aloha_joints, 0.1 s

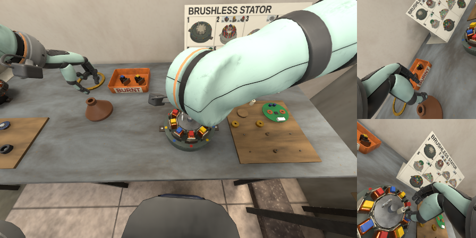R joints 131 46 -86 129 122 -120 168, 427 -40 965, 5 -3 -100, 95 -30 6, 28, tips 12 19 105, 20 60 106, 5 60 105. L joints 120 106 -85 132 112 -73 61, 465 273 1002, 0 0 -100, -96 26 0, 16, tips 13 -19 104, 13 -59 105, 6 -36 62. Torso joints 139. Base. Head 3 41. Camera 213 7 1232, 54 4 -84, 6 -100 -1
[2.093, 1.853, -1.483, 2.296, 1.954, -1.282, 1.067, 0.20, 0.013, -0.019, 0.104, 0.013, -0.059, 0.105, 0.006, -0.036, 0.062, 2.280, 0.802, -1.497, 2.255, 2.125, -2.094, 2.924, 0.35, 0.012, 0.019, 0.105, 0.020, 0.060, 0.106, 0.005, 0.060, 0.105, 0.139, 0.000, 0.000, 0.000, 0.059, 0.721]

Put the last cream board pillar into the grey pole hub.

[2.099, 1.851, -1.479, 2.295, 1.960, -1.290, 1.070, 0.20, 0.014, -0.019, 0.104, 0.013, -0.059, 0.105, 0.005, -0.037, 0.062, 2.222, 0.907, -1.445, 2.279, 2.099, -2.111, 2.819, 0.35, 0.013, 0.018, 0.105, 0.020, 0.059, 0.106, 0.005, 0.060, 0.105, 0.138, 0.000, 0.000, 0.000, 0.059, 0.722]
